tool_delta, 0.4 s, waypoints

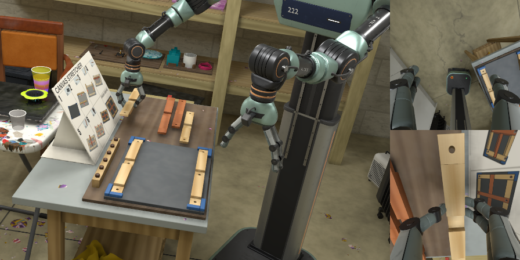R -164 808 1773, 0 100 0, -99 0 10, 27, tips 0 -22 144, 12 23 146, -12 23 146. L 208 552 1003, 0 100 0, -83 0 56, 126, tips 0 75 145, 12 -74 147, -12 -74 147. Base. Camera 891, 6 45 89, 99 -13 0

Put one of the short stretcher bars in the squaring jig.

R499500497500500500485t500530486i500475491m500474490 L499500500500500500500 B500500500
